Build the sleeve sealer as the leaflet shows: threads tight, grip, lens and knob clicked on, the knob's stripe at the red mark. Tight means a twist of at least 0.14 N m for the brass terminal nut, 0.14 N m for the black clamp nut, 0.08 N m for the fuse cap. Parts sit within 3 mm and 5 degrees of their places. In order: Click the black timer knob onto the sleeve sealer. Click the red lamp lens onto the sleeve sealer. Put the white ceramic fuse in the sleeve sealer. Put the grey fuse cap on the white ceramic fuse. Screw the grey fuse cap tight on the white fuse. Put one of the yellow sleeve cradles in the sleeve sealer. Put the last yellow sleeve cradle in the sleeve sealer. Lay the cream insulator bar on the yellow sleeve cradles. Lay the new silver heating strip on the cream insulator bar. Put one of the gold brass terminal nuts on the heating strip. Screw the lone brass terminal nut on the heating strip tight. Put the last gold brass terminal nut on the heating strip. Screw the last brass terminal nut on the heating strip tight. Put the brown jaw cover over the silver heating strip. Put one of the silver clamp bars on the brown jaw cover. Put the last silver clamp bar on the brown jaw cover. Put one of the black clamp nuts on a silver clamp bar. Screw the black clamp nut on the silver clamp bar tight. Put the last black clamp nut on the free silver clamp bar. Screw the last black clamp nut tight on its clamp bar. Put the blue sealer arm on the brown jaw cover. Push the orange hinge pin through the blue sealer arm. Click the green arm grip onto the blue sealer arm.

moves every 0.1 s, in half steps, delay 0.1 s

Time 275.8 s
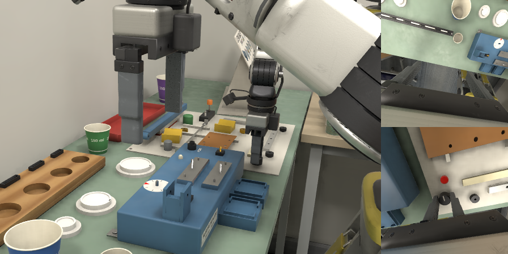C519 R545605503500600500531500595027e561504555 L493541369500600500531500595110e537518322

R491420491
R481422481
R471432470
R458454454e471482470
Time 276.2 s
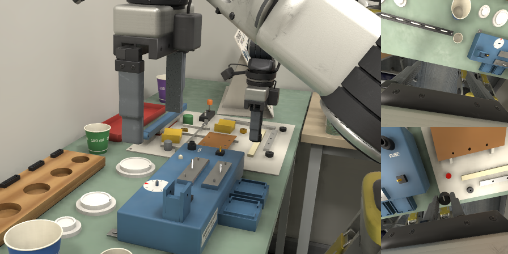C519 R542589500500600500531500595027e567493554 L493541369500600500531500595110e537518322

R449476441e446516474
R446490436500502500500e432570491
R459496452498502501500e451580506
R482500478e479548507
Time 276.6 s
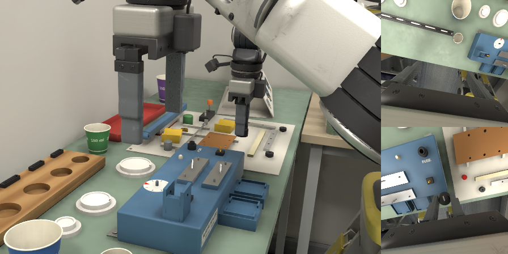C519 R532584488501600500532499595027e557496549 L493541369500600500531500595110e537518322

R495500496e497514504
hold
hold
R498488505e506484499
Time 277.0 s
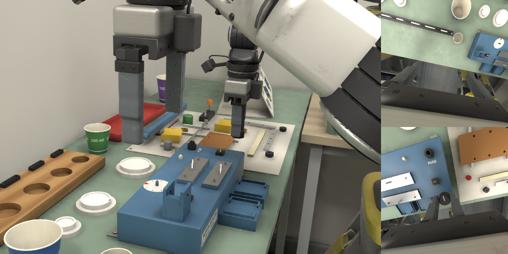C519 R531584487500600500532500595027e555503550 L493541369500600500531500595110e537518322

R494476510e514468497
R489462513
R486458516
R488464515
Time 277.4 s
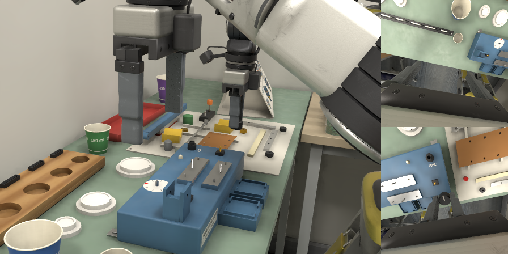C519 R529578489500600499532501595027e557498550 L493541369500600500531500595110e537518322

R492476511
R496488505
hold
hold
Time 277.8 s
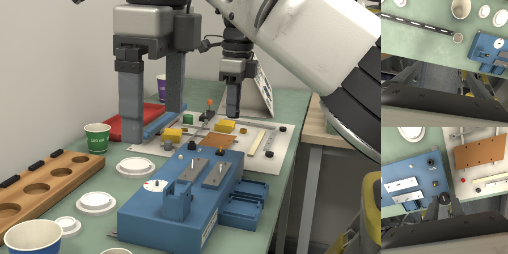C519 R528574491500600500532500595027e560496551 L493541369500600500531500595110e537518322

hold
R499500503
R499498507500502500500
R497496515500504500500
R497496524500506500500
R495494534500508500500e527492513
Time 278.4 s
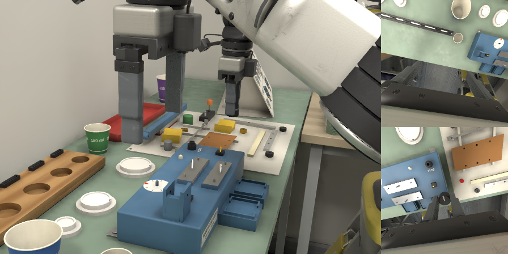C519 R527573493500600499534500594027e562496552 L493541369500600500531500595110e537518322

R494490544500510500500e535488515
R494486553500510500500e543490518
R499484562502512499500e549490519
R500482568502516499500e555490518
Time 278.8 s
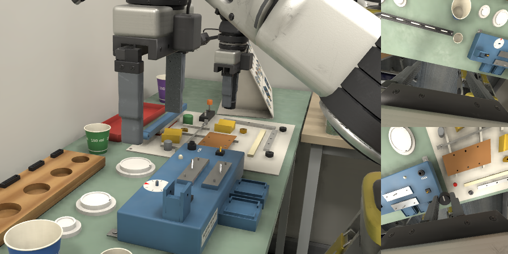C519 R526571503500600499541501591027e569494555 L493541369500600500531500595110e537518322

R502478569500518500500e558490519
R506478571500518500500e561492517
R510476574502518499500e561492513
R515476576502520499500e563494512
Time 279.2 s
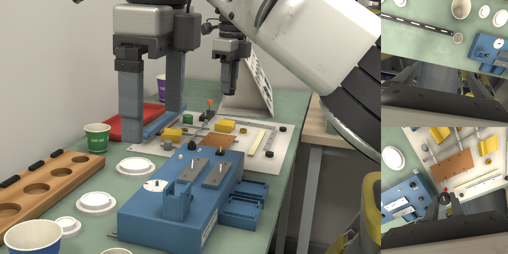C519 R527567518500600499552501585027e581492559 L493541369500600500531500595110e537518322

R519476574502520499500e562496510
R525478573502522499500e561498508
R528480571502522499500e562502506
R531482567501522502500e562506506
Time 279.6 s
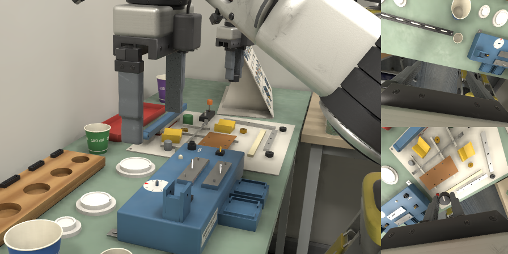C519 R532561534500600499565500576027e595492562 L493541369500600500531500595110e537518322

R535488563502520499500e558510503
R540492558502520499500e556512502
R541498553502520499500e555518501
R540504547502518499500e551522502
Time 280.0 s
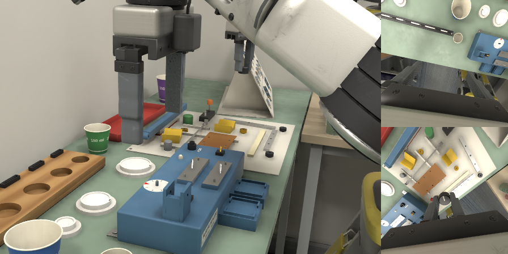C519 R539559547499600499576501566027e608495563 L493541369500600500531500595110e537518322

R540512538502516499500e547530503
R538522530502514499500e542544507
R533532514e531572515
R520532503e514594522
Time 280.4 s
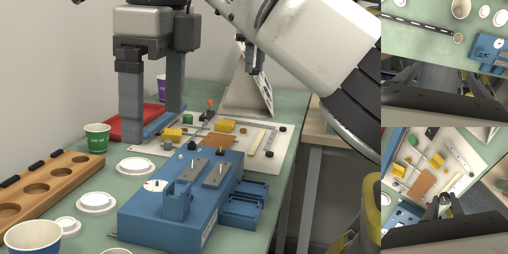C519 R548563554499600500582501557027e618502564 L493541369500600500531500595110e537518322

R507524496e500600521
R503518492500498500500e491584514
R499516489500496500500e490556507
R496516488500494500500e488536504
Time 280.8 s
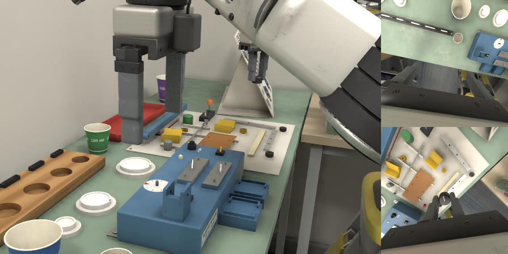C519 R549568553499600500582501557027e620521568 L493541369500600500531500595110e537518322

R494518485499492498500e486526503 Le501500502
R491520480500490500500e482524505
R486518473500488500500e478522505 Le501500502
R484518470500486500500e473522505
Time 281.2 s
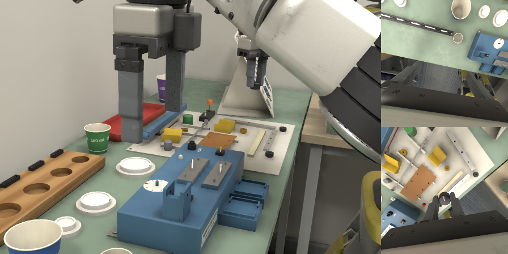C519 R548572549500600500578500563027e617528568 L493541369500600500531500595110e537518322

R480512470500482500500e470516507
R479512468500480500500e464512505
R479510468500480500500e464510505
R479508468500480500500e466506504
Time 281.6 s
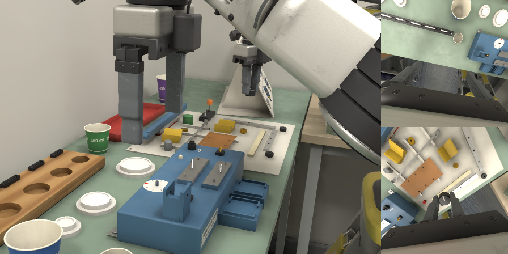C519 R543574543500600500569500572027e610532569 L493541369500600500531500595110e537518322

R479504468498478501500e465502503
R479502468498478501500e464496501
R481502472500478500500e467494502
R482500475500480500500e469490501
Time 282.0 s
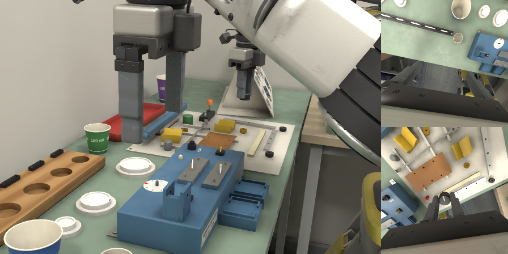C519 R539575536500600500557500582027e602532570 L493541369500600500531500595110e537519322

R483498477500482500500e473490501
R485496481500482500500e475488500
R489496483500484500500e479486500
R491496487500486500500e484490499
